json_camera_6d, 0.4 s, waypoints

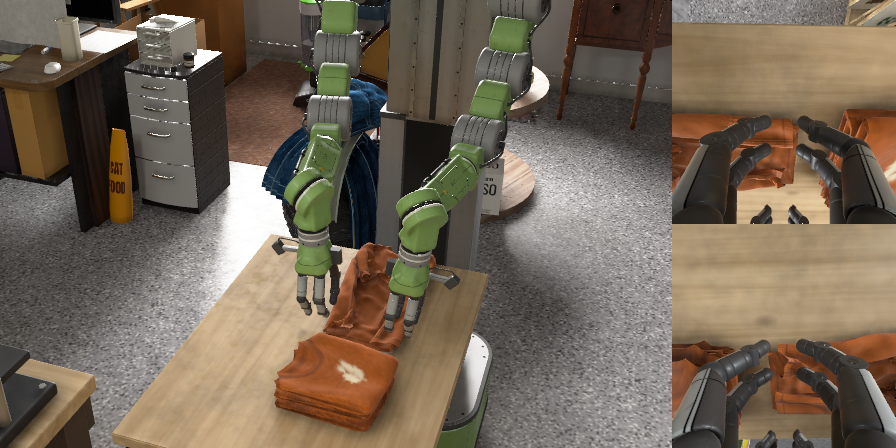R -31 161 1630, 7 87 48, 33 -48 82, 28, tips 18 -22 147, 18 22 147, -18 22 147, -18 -22 147. L 131 192 1579, -9 85 52, -33 47 -82, 27, tips 19 22 147, 18 -22 147, -18 -22 147, -18 22 147. Base. Camera 1024, 1 -86 -50
{"right": {"position": [-0.031, 0.161, 1.630], "rotation": [-0.942, -0.096, 0.321, 0.326, -0.477, 0.816], "gripper": 0.028, "thumb": [0.018, -0.022, 0.147], "index": [0.018, 0.022, 0.147], "middle": [-0.018, 0.022, 0.147], "ring": [-0.018, -0.022, 0.147]}, "left": {"position": [0.131, 0.192, 1.579], "rotation": [0.939, 0.251, -0.236, -0.331, 0.470, -0.818], "gripper": 0.027, "thumb": [0.019, 0.022, 0.147], "index": [0.018, -0.022, 0.147], "middle": [-0.018, -0.022, 0.147], "ring": [-0.018, 0.022, 0.147]}, "base": [0.000, 0.000, 0.000]}

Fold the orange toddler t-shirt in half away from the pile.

{"right": {"position": [-0.032, 0.203, 1.645], "rotation": [-0.945, -0.131, 0.301, 0.327, -0.476, 0.817], "gripper": 0.031, "thumb": [0.018, -0.024, 0.147], "index": [0.018, 0.024, 0.147], "middle": [-0.018, 0.024, 0.147], "ring": [-0.018, -0.024, 0.147]}, "left": {"position": [0.126, 0.233, 1.594], "rotation": [0.942, 0.212, -0.261, -0.333, 0.471, -0.817], "gripper": 0.028, "thumb": [0.019, 0.022, 0.147], "index": [0.018, -0.022, 0.147], "middle": [-0.018, -0.022, 0.147], "ring": [-0.018, 0.022, 0.147]}, "base": [0.000, 0.000, 0.000]}
